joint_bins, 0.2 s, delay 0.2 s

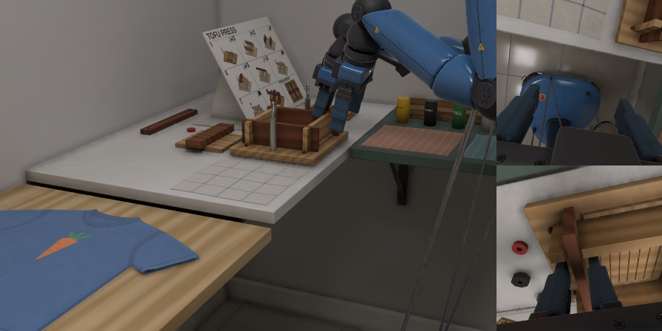R joints 0 -2 105 0 -85 -1, 487 -217 81, 30 0 -95, -1 100 0, 24. L joints -29 -21 135 1 -98 31, 321 80 157, 25 -15 -96, 2 -99 16, 94. Torso joints 789. Base. Camera -119 1388 506, 43 -85 -32, -89 -45 -1

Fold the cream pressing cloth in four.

105 131 139 115 107 171 125 164 149 108 144 110 51 126 128 128 128 128
